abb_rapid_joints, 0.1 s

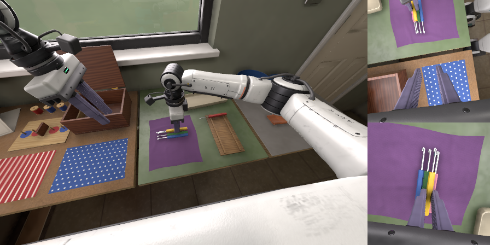R joints 76 17 -83 87 -104 92 -21, 471 -38 36, 0 0 -100, 100 -1 0, 12. L joints 119 50 -110 105 -64 79 -40, 442 188 202, 0 -21 -98, -100 1 -1, 32. Torso joints 305. Base. Head -10 52. Camera 144 -13 497, 61 -11 -79, -17 -98 0
T_ROB_R: MoveAbsJ [75.9,16.7,-82.8,86.6,-103.6,92.1,-20.9], vmax, fine, tool0;
T_ROB_R: g_MoveTo 12.0;
T_ROB_L: MoveAbsJ [119.0,49.9,-109.7,105.2,-64.3,78.8,-39.6], vmax, fine, tool0;
T_ROB_L: g_MoveTo 32.1;
Set_torso [304.9];
Set_base [0.0,0.0,0.0];
Set_head [-10.1,52.0];

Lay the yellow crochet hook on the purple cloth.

T_ROB_R: MoveAbsJ [75.4,16.7,-83.2,86.4,-104.1,91.5,-21.0], vmax, fine, tool0;
T_ROB_R: g_MoveTo 8.3;
Set_head [-10.2,52.0];
